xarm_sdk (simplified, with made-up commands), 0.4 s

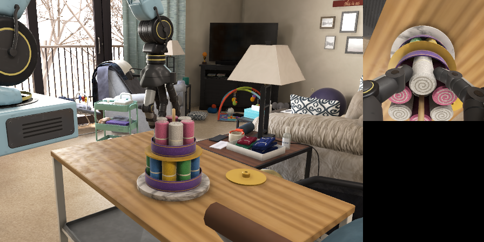R 528 -16 219, 0 0 -100, 95 33 0, 32, tips 0 -29 176, 30 108 169, 0 26 178, -30 108 170. Camera -226 -736 473, 75 61 -24, 64 -77 1
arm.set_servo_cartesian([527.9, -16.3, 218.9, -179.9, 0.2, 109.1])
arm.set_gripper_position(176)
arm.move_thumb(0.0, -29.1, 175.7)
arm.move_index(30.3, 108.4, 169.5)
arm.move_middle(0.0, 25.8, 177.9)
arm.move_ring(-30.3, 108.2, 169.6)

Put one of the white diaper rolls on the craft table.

arm.set_servo_cartesian([528.7, -17.5, 227.7, -179.9, 0.2, 109.0])
arm.set_gripper_position(92)
arm.move_thumb(0.0, -20.7, 173.6)
arm.move_index(30.3, 98.2, 174.7)
arm.move_middle(0.0, 11.8, 173.9)
arm.move_ring(-30.3, 99.7, 174.3)
